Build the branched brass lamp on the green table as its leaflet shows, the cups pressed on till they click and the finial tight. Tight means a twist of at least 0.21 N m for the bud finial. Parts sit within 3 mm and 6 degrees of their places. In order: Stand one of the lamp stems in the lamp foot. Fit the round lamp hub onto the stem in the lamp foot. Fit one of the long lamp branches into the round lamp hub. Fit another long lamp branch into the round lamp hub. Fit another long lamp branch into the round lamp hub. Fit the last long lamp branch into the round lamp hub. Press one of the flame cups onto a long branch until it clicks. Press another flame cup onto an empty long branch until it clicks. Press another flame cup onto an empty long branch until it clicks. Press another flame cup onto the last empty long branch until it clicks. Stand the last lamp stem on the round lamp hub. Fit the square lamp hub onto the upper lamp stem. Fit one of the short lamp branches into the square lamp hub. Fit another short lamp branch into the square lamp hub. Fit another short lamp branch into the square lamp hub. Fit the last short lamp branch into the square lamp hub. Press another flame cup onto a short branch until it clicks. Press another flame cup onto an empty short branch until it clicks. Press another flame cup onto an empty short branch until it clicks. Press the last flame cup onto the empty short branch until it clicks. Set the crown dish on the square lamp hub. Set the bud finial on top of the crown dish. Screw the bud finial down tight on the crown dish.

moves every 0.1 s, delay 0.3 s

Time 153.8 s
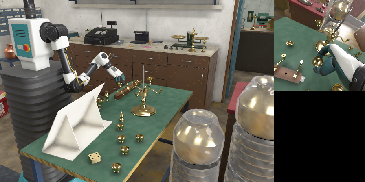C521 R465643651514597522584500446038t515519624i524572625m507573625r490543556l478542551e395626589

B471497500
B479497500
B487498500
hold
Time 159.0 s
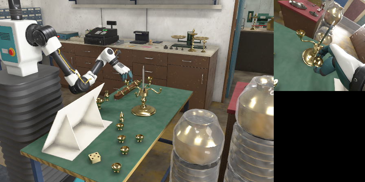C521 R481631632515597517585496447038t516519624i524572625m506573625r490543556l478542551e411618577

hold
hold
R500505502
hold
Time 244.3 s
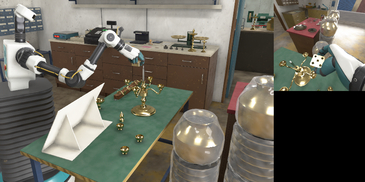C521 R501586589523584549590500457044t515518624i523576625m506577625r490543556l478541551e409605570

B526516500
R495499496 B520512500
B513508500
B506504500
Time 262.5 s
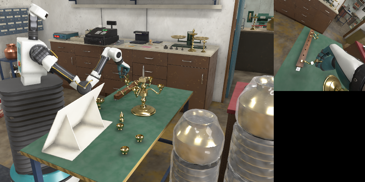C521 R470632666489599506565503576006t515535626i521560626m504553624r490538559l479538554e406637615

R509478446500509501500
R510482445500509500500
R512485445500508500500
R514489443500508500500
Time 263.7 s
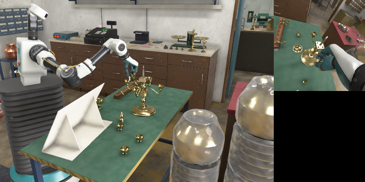C521 R490609598487599511588506546006t515535626i521560626m504553624r490538559l479538554e405600566

R524491535499507500500
R519493545499507500500
R514497544498506500500
R506504534499505500500
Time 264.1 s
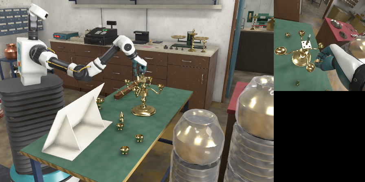C521 R502607594487598513592507538006t515535626i521560626m504553624r490538559l479538554e417600584

R499507523
R496506510500502499500
hold
R495500500
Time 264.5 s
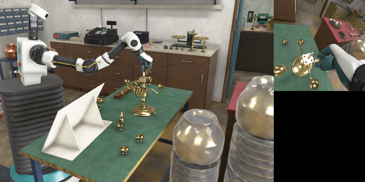C521 R511606611487598513595509530006t515535626i521560626m504553624r490538559l479538554e423596603

hold
hold
R497504499502502500500
R498507498503503501500
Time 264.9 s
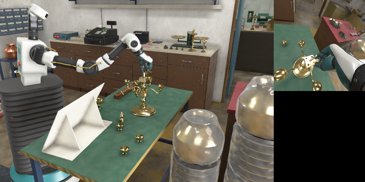C521 R511608614487598513595508529006t515535626i521560626m504553624r490538559l479538554e423599604

R498509498
R496507499501502500500
R495507500
R495505499
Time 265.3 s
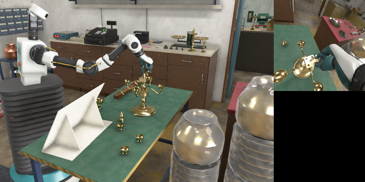C521 R512610614487598515596509527006t515535626i521560626m504553624r490538559l479538554e423599604

R495503499
hold
hold
hold
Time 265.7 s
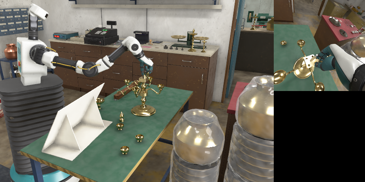C521 R512612614487598516596509526006t515535626i521560627m504553624r490538559l479538554e422601603

R496502499501499499500
R496505499502497499500
R496509499
R495510499
R495506499
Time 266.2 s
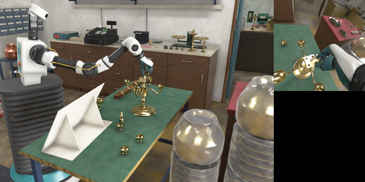C521 R512613614487598516596508528006t515535626i521560627m504553624r490538559l479538554e422601603

R495502499
hold
hold
Rt502492500i500499500m500506501
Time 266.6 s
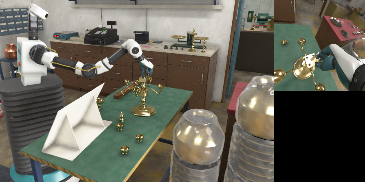C521 R512616613487598517595508529006t515535626i521560627m504552624r490538559l479538554e422603602

Rt506494499i500499500m500504500
Rt508495499i500499500m500505500
Rt503491499m500505500
Rt497494500i500500499m500506501
Rt495496501i500501500m500506502
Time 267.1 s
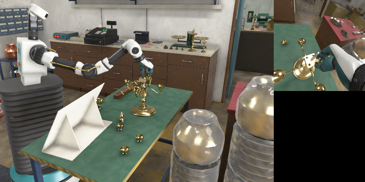C521 R512616614487598517595508529012t518531625i521560627m504556624r490538559l479538554e422603602

Ri500501500
hold
Ri500499500
hold
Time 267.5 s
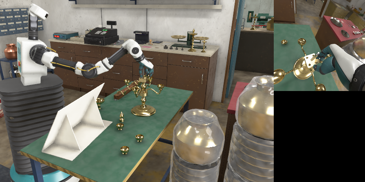C521 R512616614487598516595508529022t518524625i521561626m504561625r490538559l479538554e422603602

hold
R496490498
R497480495501500500500
R493473488
R487472480t500502500i500502500
R479474468t500503499i500504500
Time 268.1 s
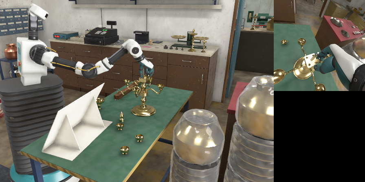C521 R512614613487598517595508529022t516525626i521561627m504563626r490538559l479538554e423599603

R472480462i500504500
R467490475t500502499
R465499497i500501499
R467507517i500500499
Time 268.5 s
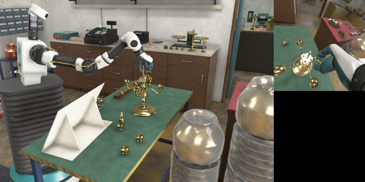C521 R509603606486598517595508530022t517526626i521562627m504563626r490538559l479538554e423595599

R469511529i500499499
R476511530501501500500
R483508522
R489505512
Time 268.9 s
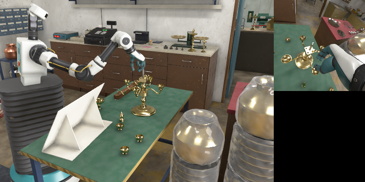C521 R495602604487598516595508530021t517528625i521564626m504563626r490538559l479538554e414605580

R494503504
R496501499
hold
hold
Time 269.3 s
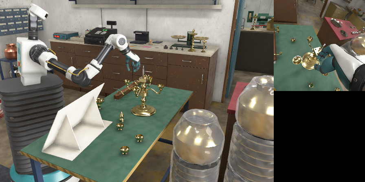C521 R490605613487598516595508529020t517528625i521564625m504563626r490538559l479538554e412608579

R496498498
R496493497e508499522
R496487497e507492523
R496481498e506486523
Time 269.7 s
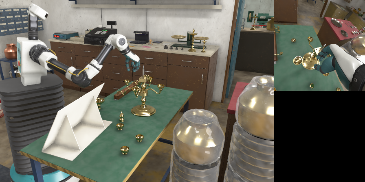C521 R490605613486598517595508529020t517528625i521564625m504563626r490538559l479538554e412608579

R495478498500500499500e506483525
R496475498e507480527
R497473498e508478529
R497474498e507477527
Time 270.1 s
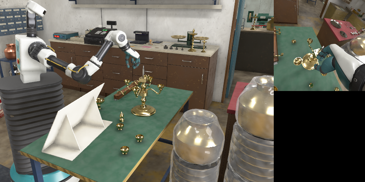C521 R490597613487598517595508529020t517528625i521564625m504563626r490538559l479538554e412601581

R496478499e505479524
R496478499e505479523
R497478498e505477523
R497479498e505477522
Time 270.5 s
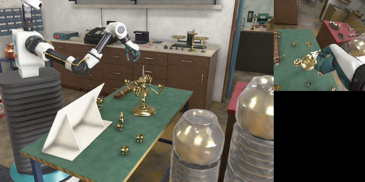C521 R490586613487598517595508530020t517528625i521564625m504563626r490538559l479538554e412590584

R497479499e505477522
R497479499e505477521
R496478499e505476521
R496479498e505476521
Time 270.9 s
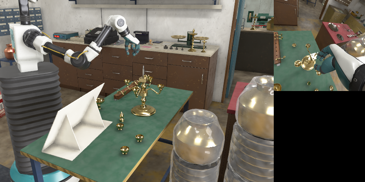C521 R490577613487598517595508530020t517528625i521564625m504563626r490538559l479538554e412583585

R497480498e505477521
R497480499e505477521
R496478499e505476521
R496480498e505476520
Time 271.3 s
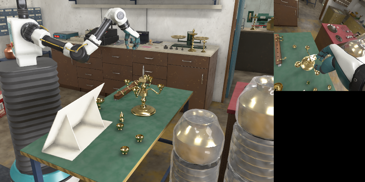C521 R490567613487598516595508530020t517528625i521564625m504563626r490538559l479538554e411570587

R496480498e505476520
R497481499e505477520
R497484499e504479518
R496490498e504485518
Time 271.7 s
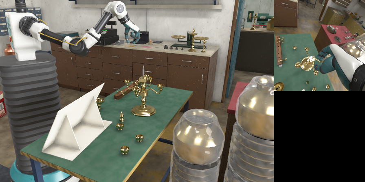C521 R490558613487598516595508530020t517528625i521564625m504563626r490538559l479538554e410561587

R496496498e506492518
R496500498501501500500
hold
hold
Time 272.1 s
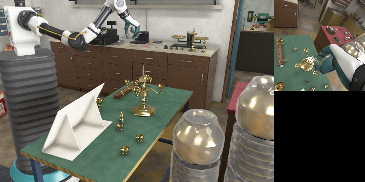C521 R490553613487598516595508530020t517528625i521564625m504563626r490538559l479538554e410555586

hold
hold
B501501500
B504502499
B508504498
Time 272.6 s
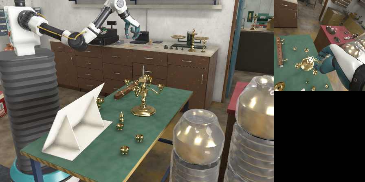C521 R490553613486598517595508529020t517528625i521564625m504563626r490538559l479538554e410555587

B512507497
B515510496
B519511496
B523513495
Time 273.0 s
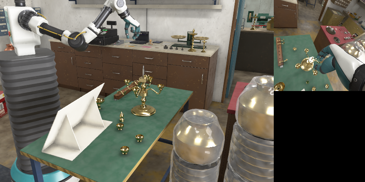C521 R491553614487598517595508529020t517528625i521564625m504563626r490538559l479538554e411555588

B526515494
R497500498 B529517493
B531519493
B535521492
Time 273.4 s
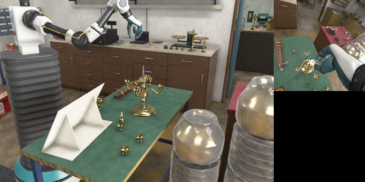C521 R495553621487598517596508528020t517528625i521564625m504563626r490538559l479538554e415555598

B537522491
B539523490
B541524490
R501500501500500500500 B542525490
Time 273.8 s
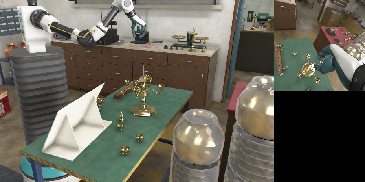C521 R501553630487598517596508526020t517528625i521564625m504563626r490538559l479538554e420555608

R507503506 B545526490
R509504510 B547527489
R506501506 B548528489
B548528489
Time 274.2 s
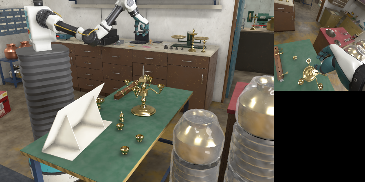C521 R508552643489598518597507522020t517528625i521564625m504563626r490538559l479538554e432555632

R496496498 B548528489
B547528488
B548528488
B548527489
